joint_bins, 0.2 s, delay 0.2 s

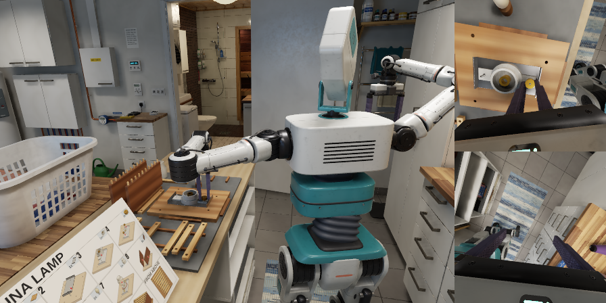R joints -7 122 33 104 -52 102 -151, 349 -369 319, 0 0 -100, 0 -100 0, 128. L joints 94 118 -95 132 -92 91 -167, 217 473 62, -1 0 -100, -2 -100 0, 24. Torso joints 406. Base. Camera -900 454 647, 94 -7 -33, -9 -100 -3

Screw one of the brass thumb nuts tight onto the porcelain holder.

128 128 128 128 128 128 128 255 128 128 128 128 128 128 128 78 128 128 128 128
